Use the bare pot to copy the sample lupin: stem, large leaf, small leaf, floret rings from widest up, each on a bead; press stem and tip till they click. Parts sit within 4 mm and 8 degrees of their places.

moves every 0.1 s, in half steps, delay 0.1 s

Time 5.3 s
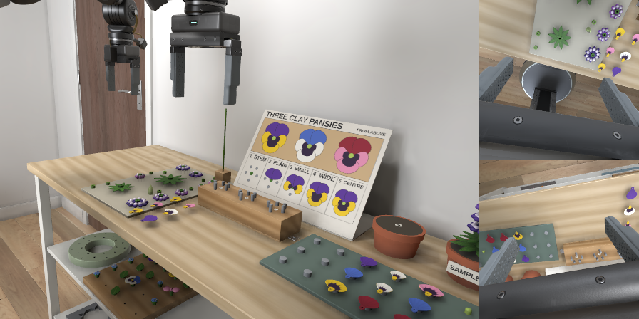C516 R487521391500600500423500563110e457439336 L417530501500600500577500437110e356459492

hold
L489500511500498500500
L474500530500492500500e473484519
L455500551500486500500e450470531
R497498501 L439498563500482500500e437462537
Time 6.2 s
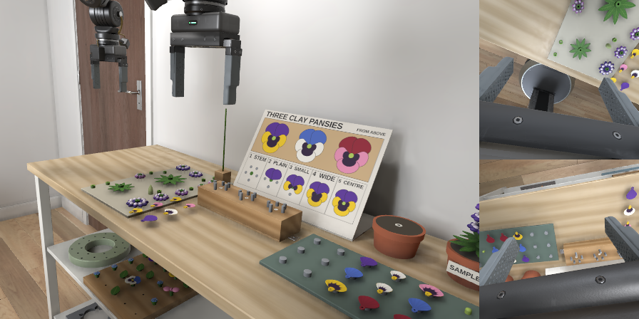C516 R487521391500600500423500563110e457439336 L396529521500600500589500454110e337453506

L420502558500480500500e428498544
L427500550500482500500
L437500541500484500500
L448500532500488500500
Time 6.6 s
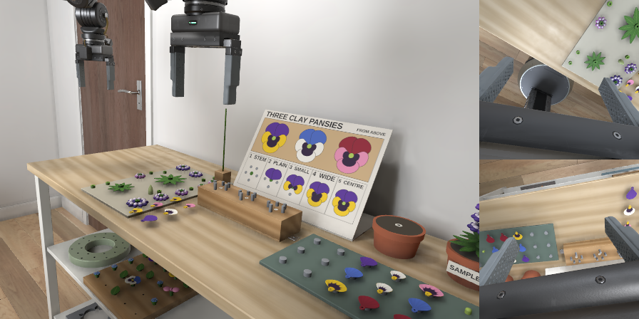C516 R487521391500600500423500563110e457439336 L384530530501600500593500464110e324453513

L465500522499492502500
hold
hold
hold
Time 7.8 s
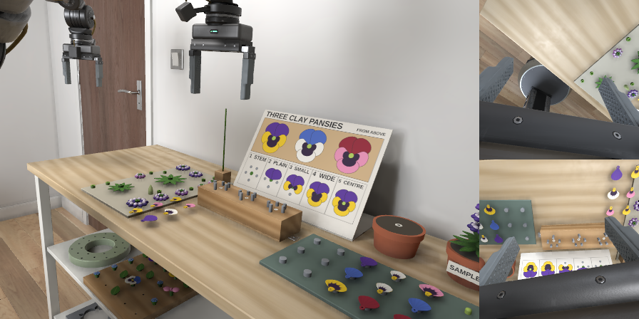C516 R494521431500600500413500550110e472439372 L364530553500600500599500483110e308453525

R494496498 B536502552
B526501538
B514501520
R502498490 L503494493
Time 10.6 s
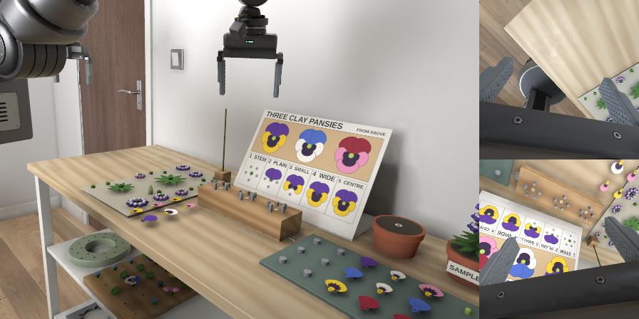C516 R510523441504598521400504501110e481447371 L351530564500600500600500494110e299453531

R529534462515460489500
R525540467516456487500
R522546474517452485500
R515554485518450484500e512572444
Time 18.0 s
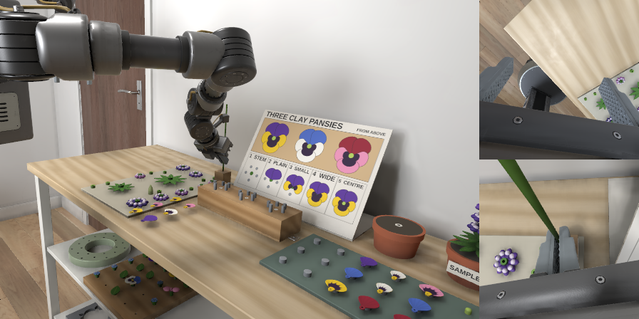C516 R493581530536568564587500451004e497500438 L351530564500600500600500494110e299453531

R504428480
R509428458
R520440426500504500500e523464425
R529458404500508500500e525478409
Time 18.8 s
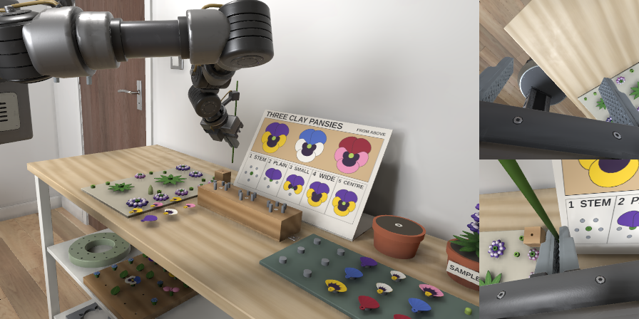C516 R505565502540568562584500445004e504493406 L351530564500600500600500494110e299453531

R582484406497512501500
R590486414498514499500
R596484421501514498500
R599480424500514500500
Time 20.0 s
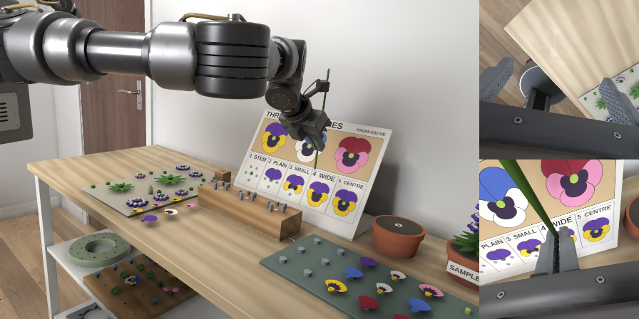C516 R560552457556568547564500423004e499504366 L351530564500600500600500494110e299453531

R598490422498520499500
R600498422500520500500
R603514430500520500500
R605526440501522498500
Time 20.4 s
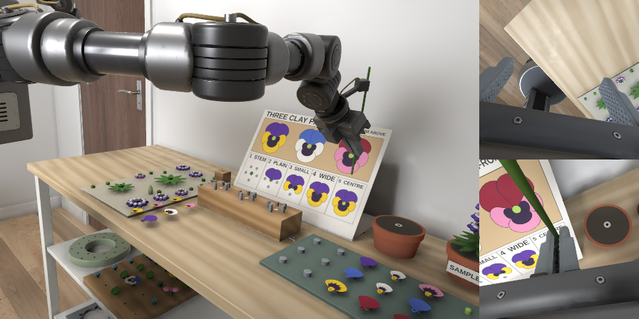C516 R582552441562569539553501415004e498504366 L351530564500600500600500494110e299453531

R604544452499522497500
R598558463499522497500e521488569
R580576475e522496572
R559584483
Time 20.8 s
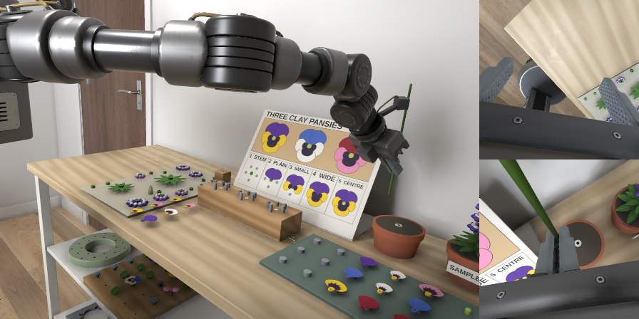C516 R600564434566569531542500409004e502502378 L351530564500600500600500494110e299453531

R534576490
R514554497
R502530501
hold
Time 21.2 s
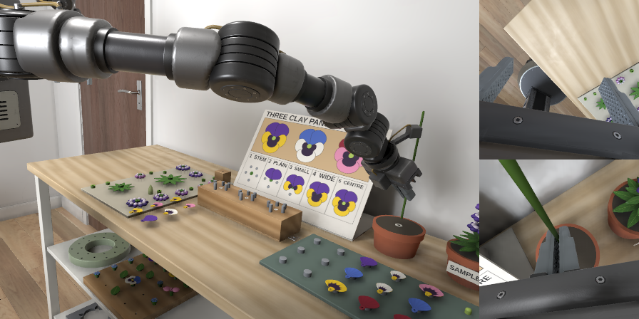C516 R603574433566568531542500409004e503506385 L351530564500600500600500494110e299453531

hold
hold
hold
R496508498
R494516498
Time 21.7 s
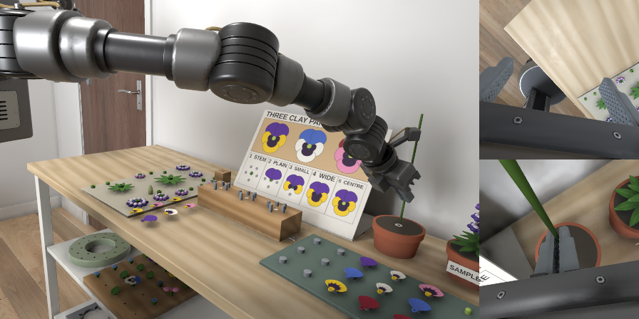C516 R603574433566568531542500409004e503506385 L351530564500600500600500494110e299453531

R494522498
R497522501
R499516502
hold
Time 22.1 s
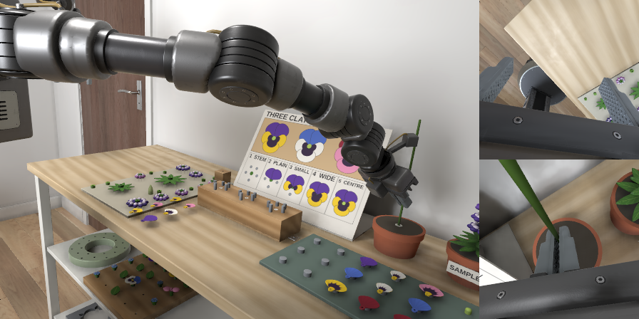C516 R602578433566568531542500409004e503507386 L351530564500600500600500494110e299453531

hold
R500500500
hold
R500508500
R500522500
R500530500
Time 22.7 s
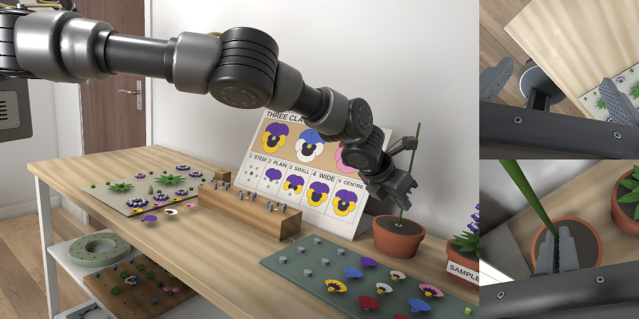C516 R602580433566568531542500409004e504508386 L351530564500600500600500494110e299453531

R500528500
R500520500
R500516500
R500512500
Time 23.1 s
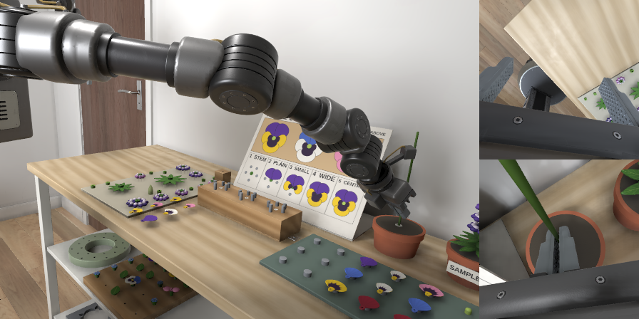C516 R602584432567568531542500409004e504510388 L351530564500600500600500494110e299453531

hold
R502510501
hold
R502510501499500502500
R502508501
R502504501
R502498501
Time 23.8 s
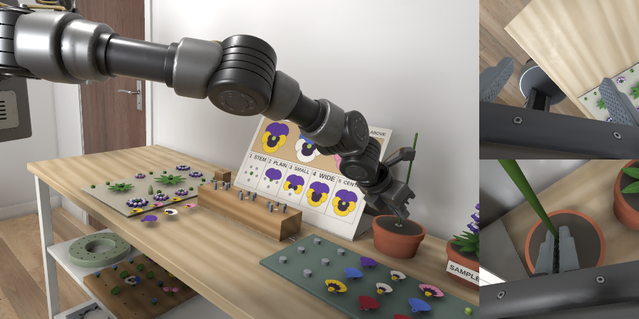C516 R602584432567567531542500409004e504510388 L351530564500600500600500494110e299453531

hold
R502496501
hold
hold
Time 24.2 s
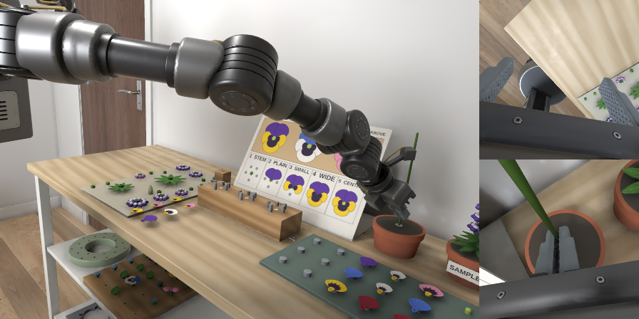C516 R602584432566568531542500409004e504510388 L351530564500600500600500494110e299453531

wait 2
Re500508496
hold
Re500514494
hold
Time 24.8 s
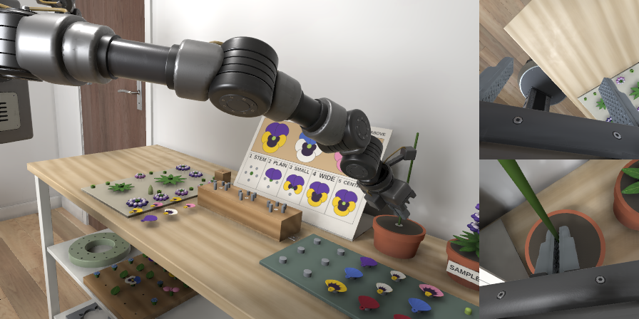C516 R602584432566568531542500409004e503511387 L351530564500600500600500494110e299453531

Re499516493
hold
Re499518493
hold
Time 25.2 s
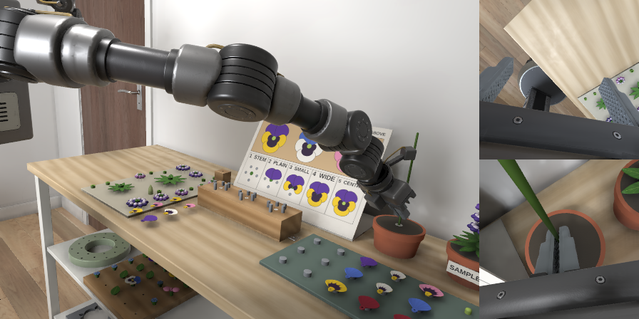C516 R602584432566568531542500409004e503514386 L351530564500600500600500494110e299453531

hold
hold
R500498500500500500526
hold
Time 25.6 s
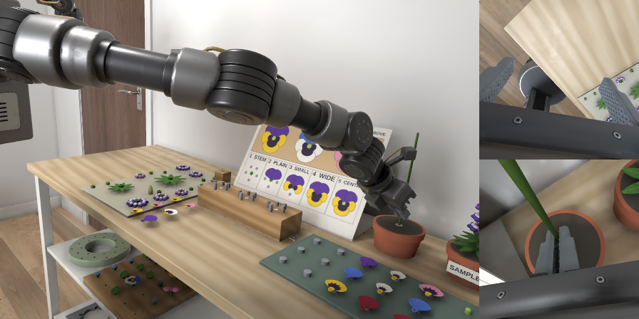C516 R602584432566568531542500409004e503515386 L351530564500600500600500494110e299453531

R500498500
hold
hold
R493496497
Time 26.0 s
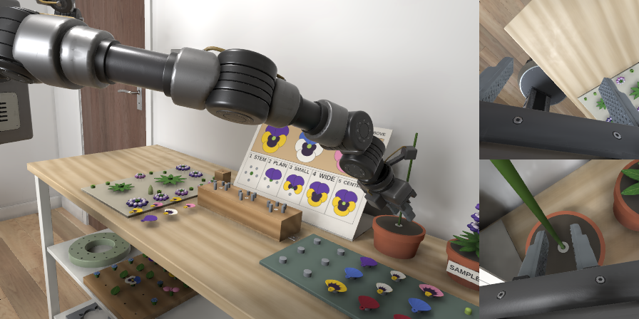C516 R603584432566568531542500409030e503515386 L351530564500600500600500494110e299453531

R482490492
R469482485
R460476481
R460478481
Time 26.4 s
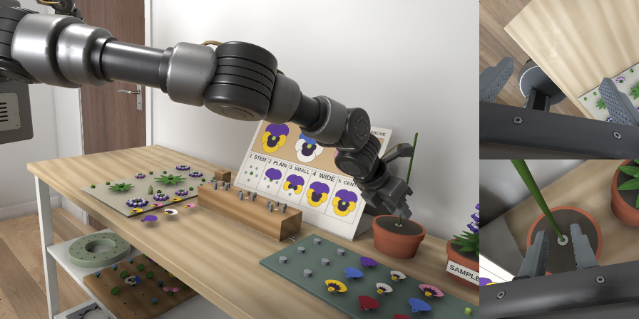C516 R597580430566568531542500409030e502511378 L351530564500600500600500494110e299453531

R469484485
R482492492
R493496497
hold
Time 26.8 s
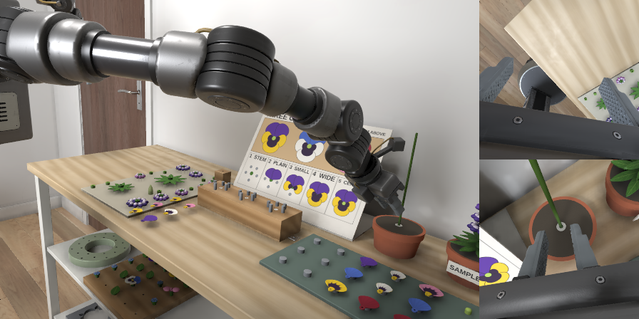C516 R593579428566568531542500409030e500508372 L351530564500600500600500494110e299453531

hold
hold
R500500506 B500500499
R498500510 L503500499 B500500496
R498500514 L509500499500502500500 B500500492
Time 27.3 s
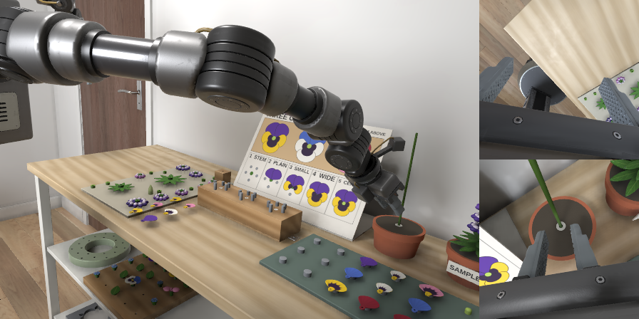C516 R593579428566568530542500409030e500508372 L352530564500600500600500493110e299453531

R499498517500498500500 L515500500 B500500488
R498500525500496500500 L518500499500504500500 B500500485
R497500533500496500500 L519500497 B500500483
R496500546500494500500 L516500498500504500500 B500500480
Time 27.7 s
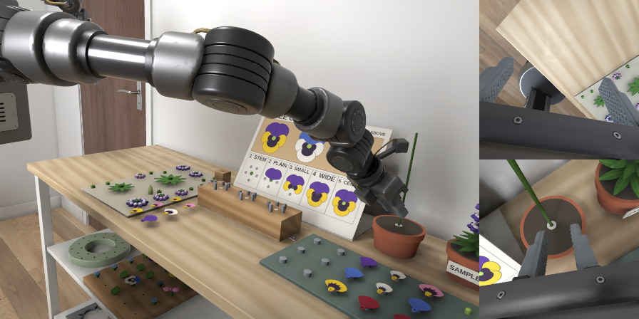C516 R594579423567568529540500408030e499509368 L361530563500600500599500488110e307453533

R496498557500494500500 L514500497 B500500479
R495500563500492500500 L512500498500502500500 B501500478
R494500571500492500500 L509500499 B501500477
R495500574500492500500 L506500500500502500500 B500500476
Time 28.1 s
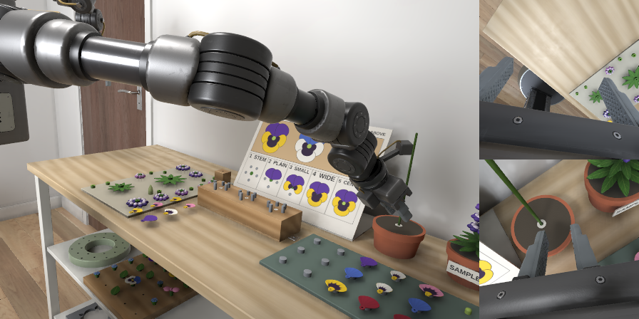C516 R594579419567568528539500408030e499511365 L375530562500600500598500479110e318453534

R497498575500492500500 B500500477
R496498576500492500500 L498498499 B500500480
R494498578500492500500 L493500501500498500500 B500500483
R494498576500492500500 L490502504 B500500485
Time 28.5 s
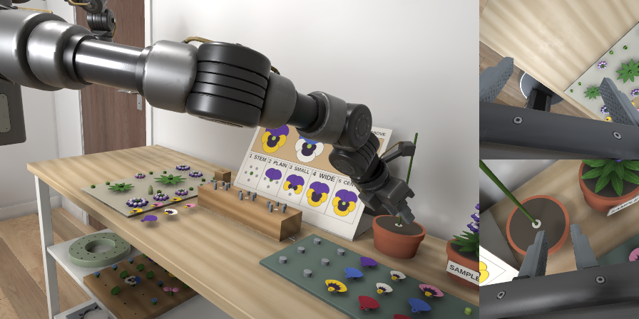C516 R594579419567568528538500408030e498514364 L383530559500600500597500474110e325453535

R496498568501492498500 L485500505500498500500 B501500488
R496500557500492500500 L483498504500498500500 B501500491
R497500544 L483498504500496500500
R496498535500496500500 L481500503500496500500
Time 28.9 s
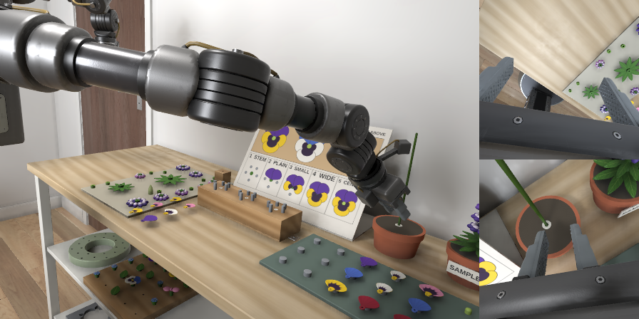C516 R594579424567569529540500409030e499515367 L383530559500600500596500474110e326453537

R496498531 L481500505500496500500
R497498523 L485500505
R499500517500498500500 L490500502
hold
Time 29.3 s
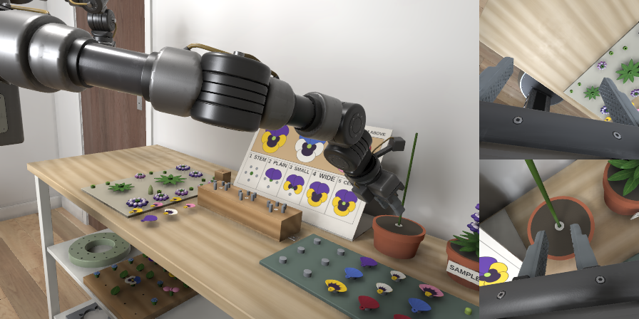C516 R593579428567568530541500409030e499516370 L381530560500600500597500475110e324453538

hold
hold
R499498497
hold
hold
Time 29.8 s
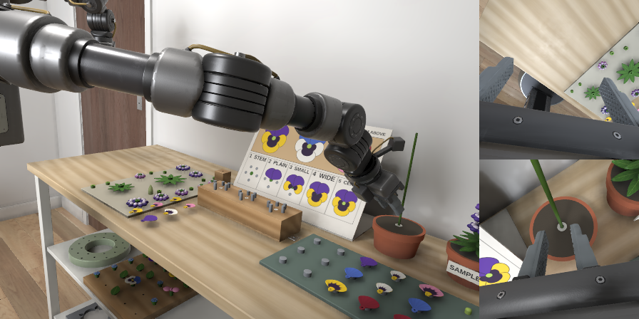C516 R593579429566568531542500409030e499516370 L381530560500600500597500475110e323453538

hold
R496476500
R487452505
R462434514500496500500
R434436524500492500500
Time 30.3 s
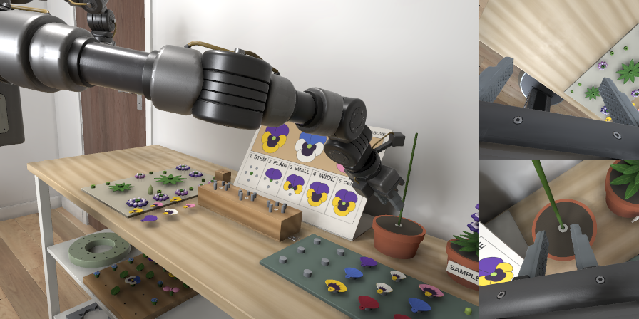C516 R592573429566568531542500409030e499512367 L381530560499600500597500475110e323453538

R408452540500486500500
R392472552500480500500
R385492558500476500500
R382502559499476502500
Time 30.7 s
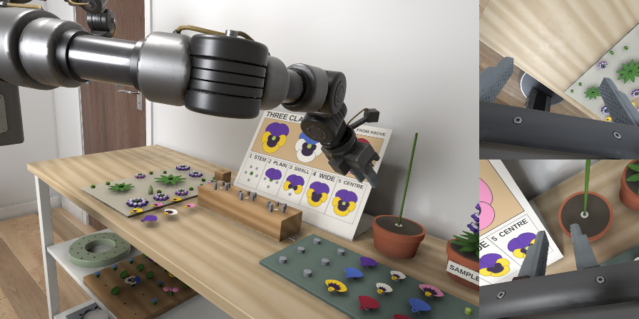C516 R574565437563568537551500414030e497509358 L381530560500600500597500475110e323453538

R385508563499476502500
R385510569500476500504
R384514571500476500500
R382516570499476502500
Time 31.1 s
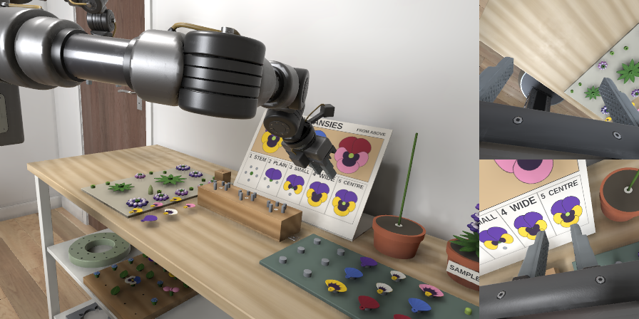C516 R549567451556568547565499424034e497510357 L381530560500600500597500475110e323453538

R382516570501476503497e507506525
R382518570502476501500e509506530
R386518572500476500500
R389518573500476500500
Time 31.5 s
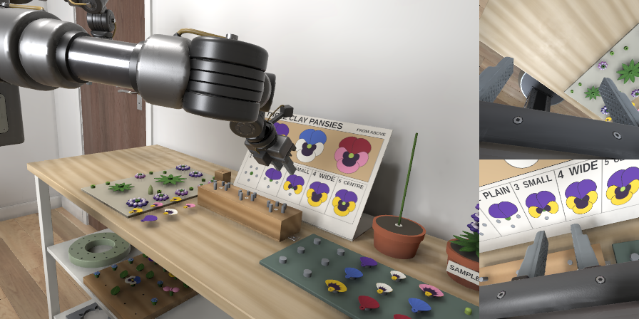C516 R530570463549568555575500434031e498512363 L381530560500600500597500475110e323454538

R391518574499476502500
R391518574499476502500
R393516570500476500500
R392514572500476500500
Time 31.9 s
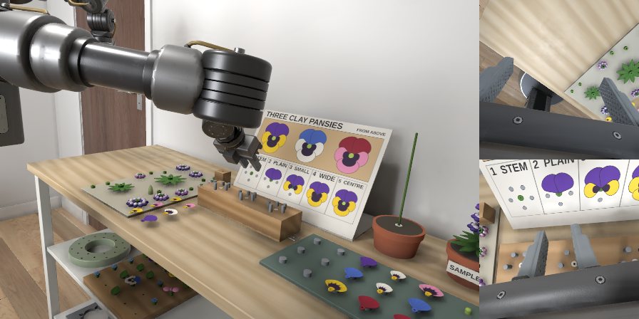C516 R506573478538568562585500448031e500516375 L381530560500600500597500475110e323454538

R391516574500476500500
R392516576500476500500e501522587
R392520576500476500500e495524591
R395522575500476500500e491526589
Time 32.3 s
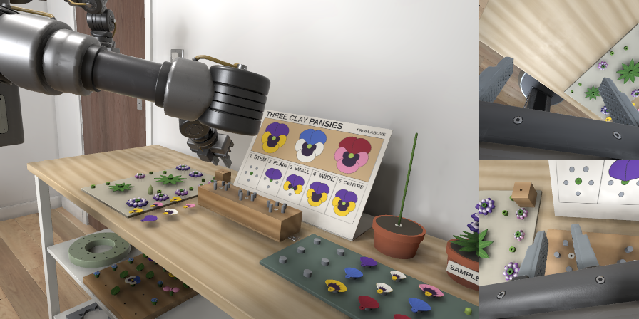C516 R486577493528568568593500462031e500521391 L381530560500600500597500475110e323453538

R396526574500478500500e484532591
R396528574500478500500e480536589
R398530574502478501500e473536586
R401534576500478500500
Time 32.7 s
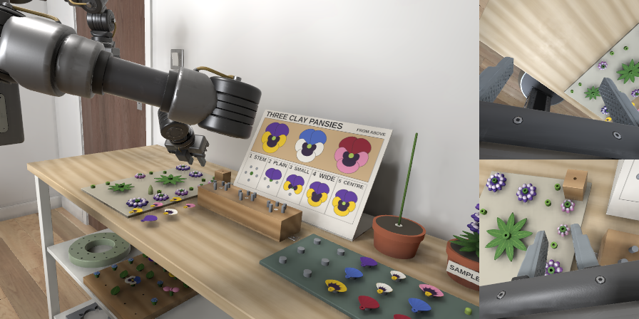C516 R466582507518568571597500476031e496527409 L381530560500600500597500475110e323454538

R406538574500484500500
R417542569500490500500
R443546554
R469542539
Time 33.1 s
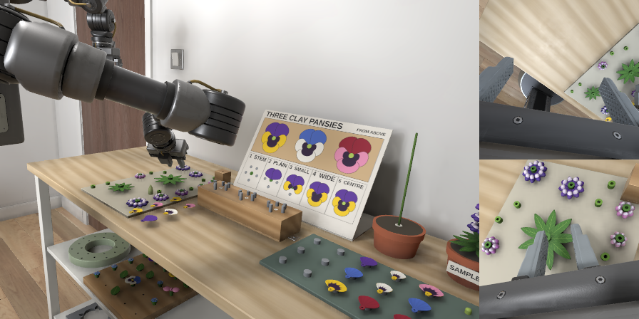C516 R451589519512568572599500484031e488535424 L381530560500600500597500475110e323453538

R490528520
hold
R502500501
hold
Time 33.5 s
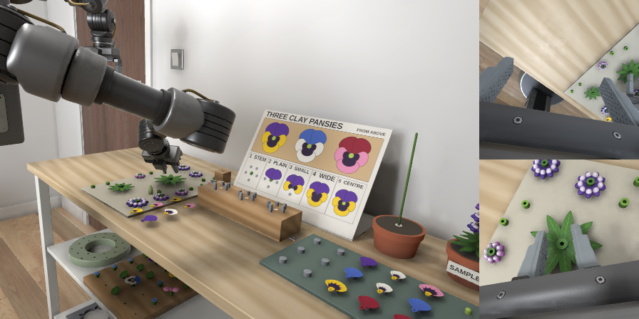C516 R449594523512568572599500484031e486538426 L381530560500600500597500475110e323453538

hold
R498510499
R497522501
R496528500
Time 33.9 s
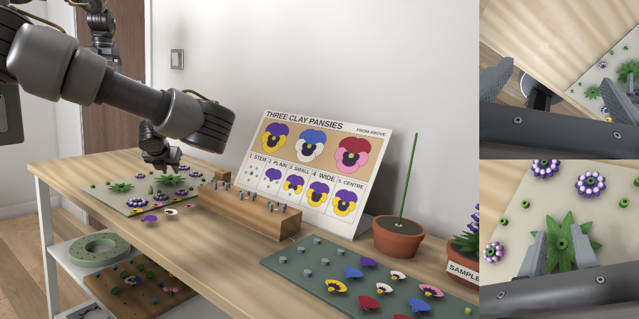C516 R448595523512568572599500484031e486539426 L381530560500600500597500475110e323453538

R498524499
R498516499
R500510500
hold
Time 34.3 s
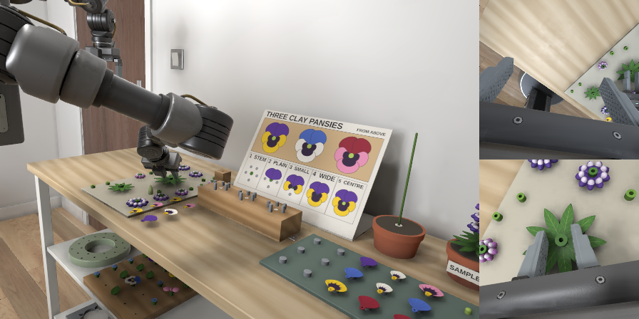C516 R448599523512568572599500484031e485541425 L381530560500600500597500475110e323453538

hold
hold
R500502500500500500478
hold
hold
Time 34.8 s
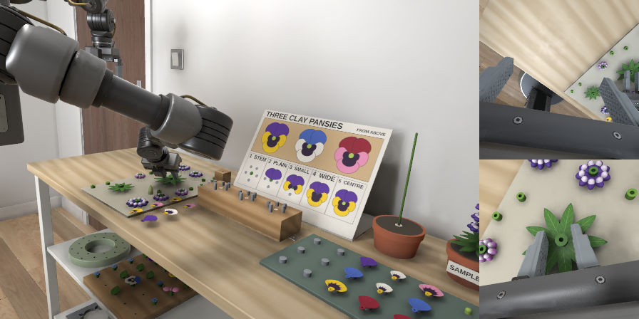C516 R448599523512568572599500484015e485541425 L381530560500600500597500475110e323453538

hold
hold
hold
R501490498
R504470495
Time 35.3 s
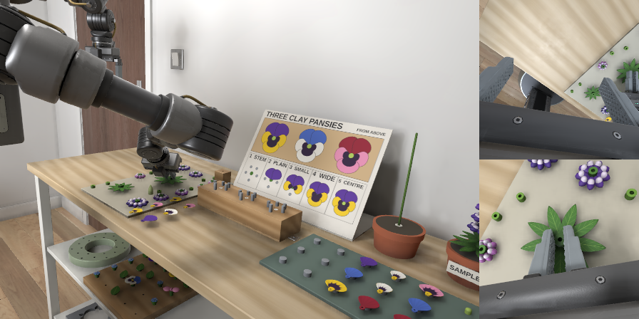C516 R448599523512568572599500484013e485541425 L381530560500600500597500475110e323453538

R519442491
R542426478500502500500
R567422463500508500500
R582428454499514502500
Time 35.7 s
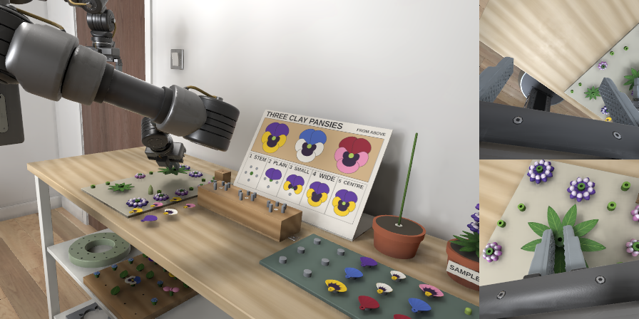C516 R457585518514568572598500481013e490533421 L381530560500600500597500475110e323453538

R593434448499518502500e536442446
R596440442500522500500e535440441
R598444441498522499500
R601448440498522499500
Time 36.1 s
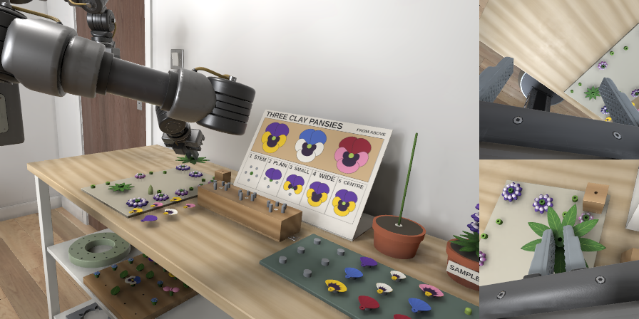C516 R473575509522568570595500469013e497522410 L381530560500600500597500475110e323453538

R602452443500522500500
R604456442500522500500
R604456442500522500500
R605452440500522500500
